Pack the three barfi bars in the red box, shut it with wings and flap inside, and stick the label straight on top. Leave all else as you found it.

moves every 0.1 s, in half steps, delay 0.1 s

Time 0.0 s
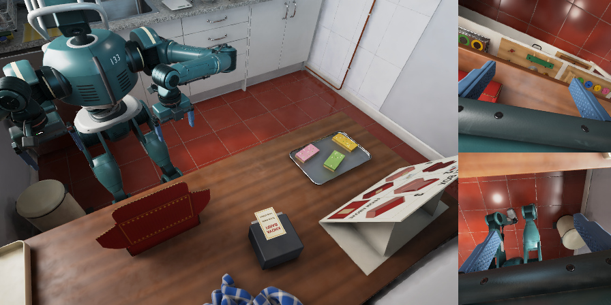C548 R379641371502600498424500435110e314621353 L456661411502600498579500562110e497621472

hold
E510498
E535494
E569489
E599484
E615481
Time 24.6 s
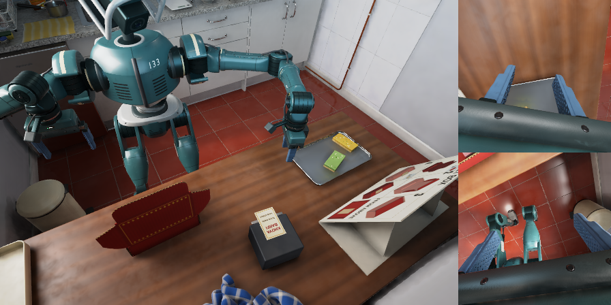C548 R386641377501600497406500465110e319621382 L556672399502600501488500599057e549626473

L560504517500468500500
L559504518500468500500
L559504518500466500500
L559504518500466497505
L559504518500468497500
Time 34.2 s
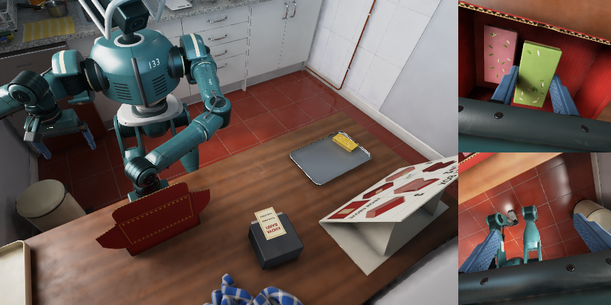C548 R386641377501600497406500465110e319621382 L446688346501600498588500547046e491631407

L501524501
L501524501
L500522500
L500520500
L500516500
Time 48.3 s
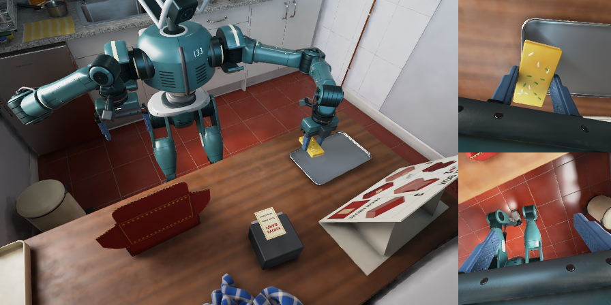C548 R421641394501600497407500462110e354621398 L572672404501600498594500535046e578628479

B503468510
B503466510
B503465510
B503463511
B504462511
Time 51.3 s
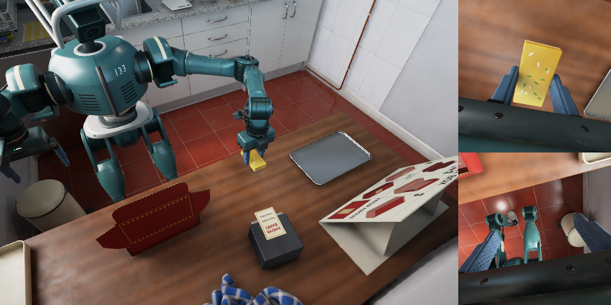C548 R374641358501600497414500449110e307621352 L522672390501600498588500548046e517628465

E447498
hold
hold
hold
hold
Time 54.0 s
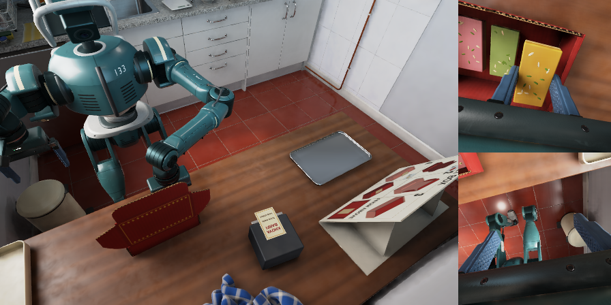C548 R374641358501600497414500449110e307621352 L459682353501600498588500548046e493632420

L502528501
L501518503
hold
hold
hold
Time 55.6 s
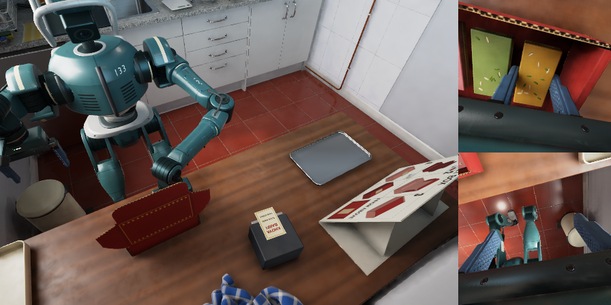C548 R374641358501600497414500449110e307621352 L459696353501600498588500548046e494639421

hold
hold
hold
L500500500500500500504
hold
hold
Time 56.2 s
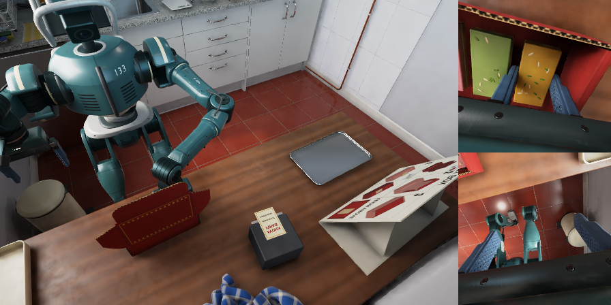C548 R374641358501600497414500449110e307621352 L459696353501600498588500548049e494639421

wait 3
R502496496500502500500 L502494501
R506494492503506499491e502488501 L502484501
R515488485504514497500e502478501 L502472501
R520482479505520496482e506472501 L500462500
R525478475506524494500e509470500 L500454500
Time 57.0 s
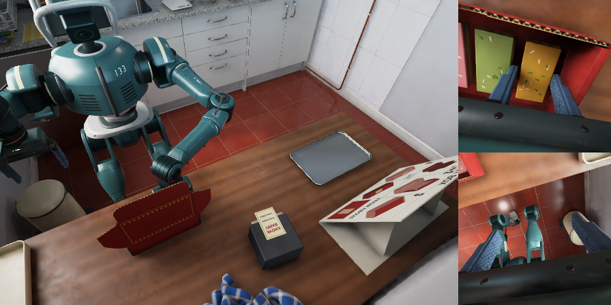C548 R376639356502600499410502456097e308617352 L460692353501600498588500548050e494636421

R528476472508528493490e512470499 L498452499
R530474473508528493500e513468500 L498450499
R530476473507528495491e515468501 L500454500500500500503
R530476473506528494500e514468503 L508454506499490506500
R532476474506528492491e515470501 L518454514497478510497
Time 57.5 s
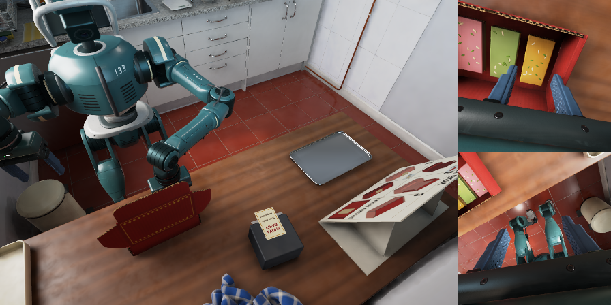C548 R385632348509599505402510482074e312608352 L460678354500600497587502550053e495631421

R534478475506530492500 L532456529495470513500
R535480473508530493490 L543458539496468516497
R535482473507528495500 L550462542496468516500
R536484474507528495490 L547464539496468516497
R536484476506528492500 L539468532499468515500
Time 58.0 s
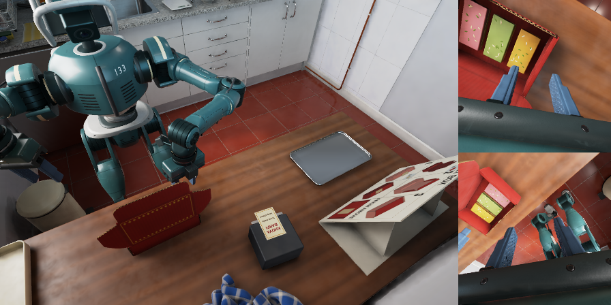C548 R393627341516598509401515507051e318605351 L469667362489599492570514570044e506629435

R536486476506528492493 L533470527502468517497
R535488478509528496500 L530470520505468516500
R538490480511528497494 L530470516505466516497
R541492483512526495500 L532472512503466515500
R542492486514526496494e532490499 L534472509503468515497
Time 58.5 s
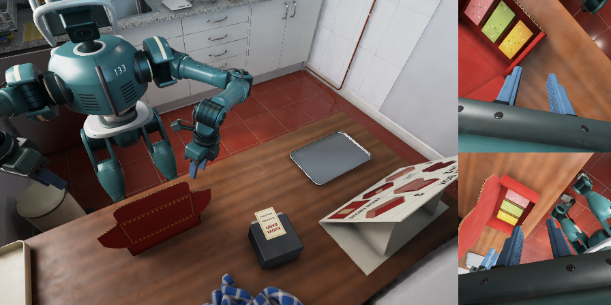C548 R403623335523597512408518534034e326603349 L478659368477597488543521588038e511628444

R544492490513526498500 L534474504503468515500
R549492492513526498494 L531476501505468516497
R551494493514528496500 L529478497505468516500
R553494494514528496494 L525478491503468515497
R553492494514526496500 L520480488503468515500e503490506
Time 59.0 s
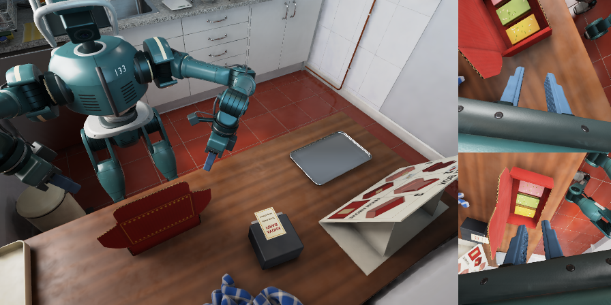C548 R416621332530594518420514558018e336601349 L486653369467593484511521597029e512627448

R555492495514526496494 L517482484505468516497
R553494494513526498500 L516484474507468517500
R551496493514526499497 L516484466508468518500
R553494490514526496500 L519484460510470519500
R551496489514526496495 L521484457511470517500
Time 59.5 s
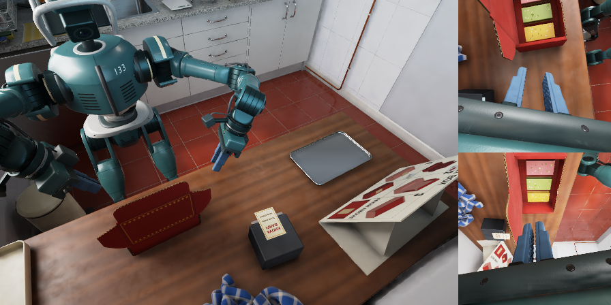C548 R430619330536590522436507577004e348600350 L491648362458588478479514597026e510625444

R550498486511524497500 L515488458509470516500
R550502483508518498500 L509490462509472516500
R549508481505510498500 L500498470509476514500
R548514478 L492506477506482510500
R544516478 L486522484502490505500
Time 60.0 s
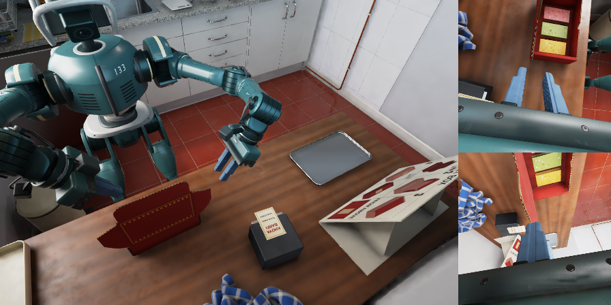C548 R444620326542588523449501586000e363601353 L493646353452584475455501589026e507624437

R535514480 L482532488
R525512484 L484528492
R515510490 L489518494
L495508497
R503500499
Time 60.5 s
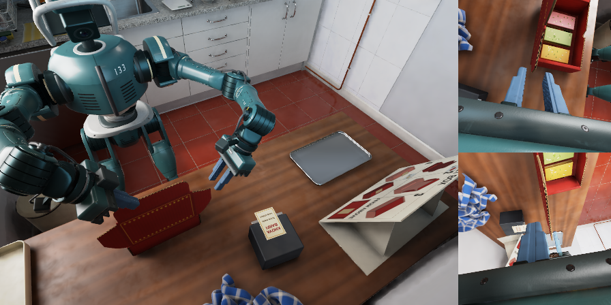C548 R451623322542588523449501586000e375602358 L490652350451583474453500588026e507627436

hold
hold
R502502501 L498504499
R502506501 L496508498500500500503
R504510502 L493514496
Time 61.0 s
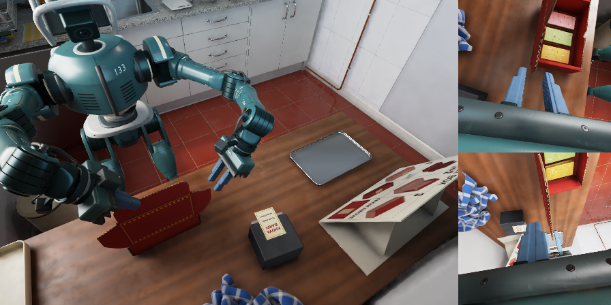C548 R451624322542588523449502586000e374602358 L489653350451583474453500588027e507627436

R504514505 L489518494500500500497
R505518507 L486524492
R507520508 L486528492500500500497
R507520508 L486528492
R507520508 L486526492500500500497
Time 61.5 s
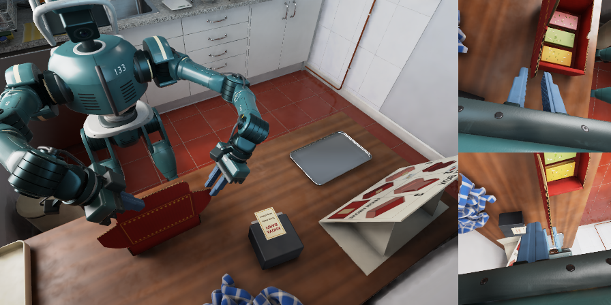C548 R452628323542588523449502586000e372604355 L486658348451583474453500588021e506631436

R505518507 L486522492
R503516506 L486520492500498500497
R503512504 L489516494
R502508501 L495510497500500500500
R502504501 L498502499
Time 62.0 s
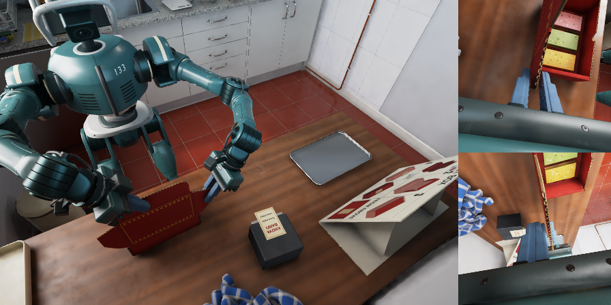C548 R454632325542588523449502586000e370606354 L483664347451583474452500588015e505633435

hold
hold
L500500500500500500503
L500500500500500500496
L500500500500500500496
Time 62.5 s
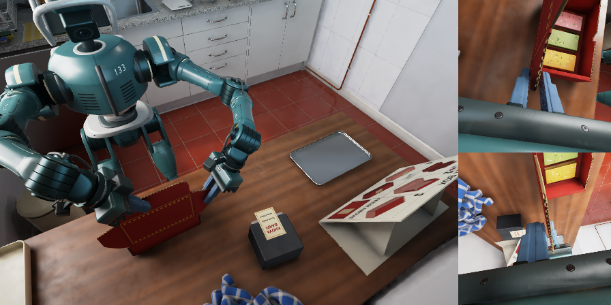C548 R454632325542588523449502586000e370606354 L483664347451583474453500588018e505633435

L500500500500500500496
hold
L500500500500500500497
hold
L500500500500500500497
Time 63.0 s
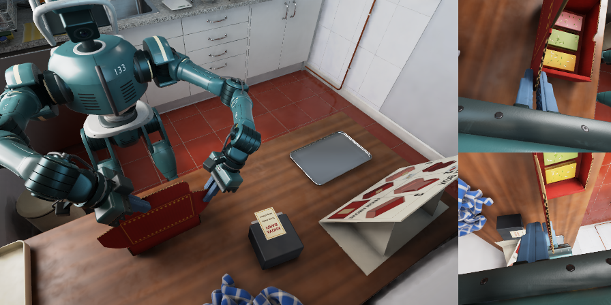C548 R454632325542588523449502586000e370606354 L483664347451583474453500588006e505633435

hold
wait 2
R499498502
R495496504 L500500500500500500506
R494494508
R493494510
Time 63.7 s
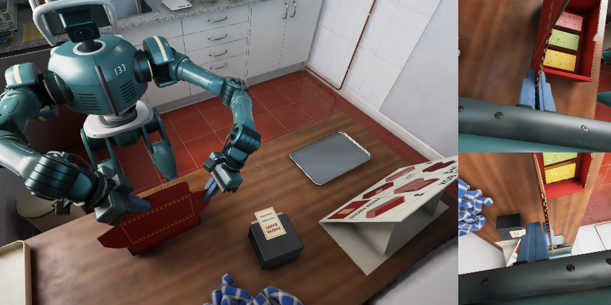C548 R453632326542588523449502586000e368606353 L483664346451583474452500588002e506633435

R492496514
R491498518
R489500517
R488504518
R491506518
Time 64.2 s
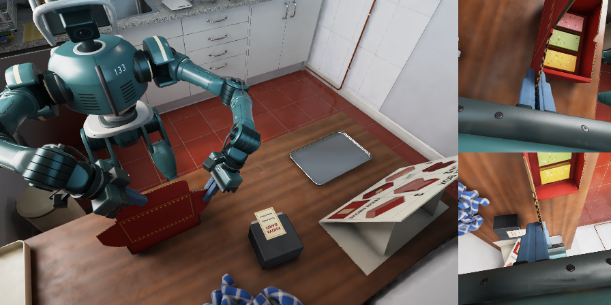C548 R451631329542588523449502586000e362606351 L482664346451583474453500588003e506633435

R491510518
R492512516
R492516516 L503500499502498501506
R492520514
R493522512 L503500499502500501506
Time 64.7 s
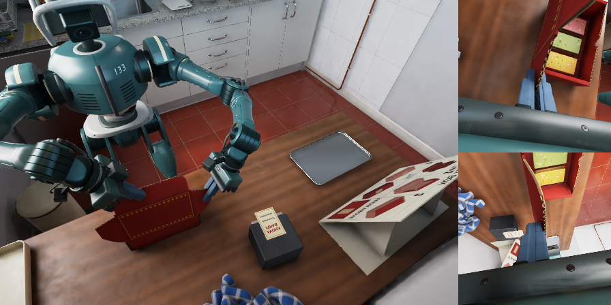C548 R449633334543587523449503586000e356607349 L482664346451583473453501588005e506633435

R495522513
R496522512 L502500501503498499506
R496520507
R498516504 L503498499504498500506
R498514504
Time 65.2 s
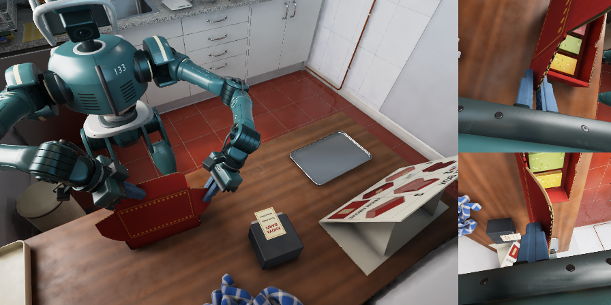C548 R448636336543587523449503586000e354609348 L482664347451583473453501588007e506633435

hold
L502498501502498501506
hold
hold
R501502498 L501498498502500501490
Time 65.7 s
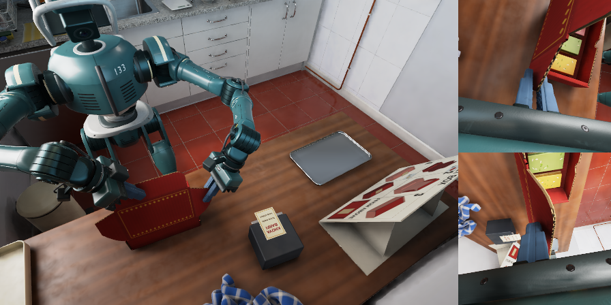C548 R448637336543587523449502586000e354609348 L482664347451583473453501588007e506633436

R504492493501500503514
R505476487501500503506
R504462480500500500508
R499458477
R492468477498500499505
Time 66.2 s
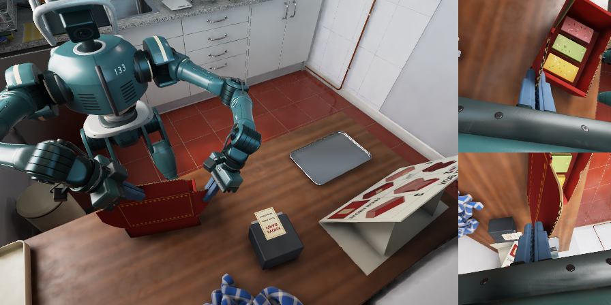C548 R448631332542588523449502586006e358606350 L483664346451583474453500588002e505633435

R486480479501502494500
R483490482503504486505
R478496482504506480500
R474496484504506480504
R469496486503506481500e439516490
